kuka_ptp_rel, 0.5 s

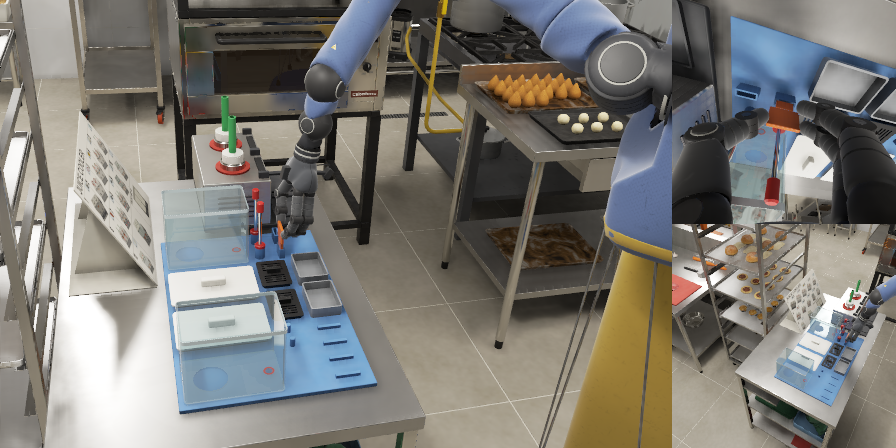R joints 34 120 -83 114 -29 -3 32, 276 -875 93, 18 -15 -97, 54 84 -3, 38, tips 0 -32 176, 15 25 177, -15 32 178. Torso joints 836. Base. Camera 1535 -42 1000, -75 -42 -51, -51 86 6

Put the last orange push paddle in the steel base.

PTP_REL {A1 1.53, A2 7.77, A3 -3.85, A4 -0.18, A5 2.59, A6 5.88, A7 -4.85}
GRIP(22.4)
SET_middle({middle_x 0.0, middle_y -2.6, middle_z 0.1})
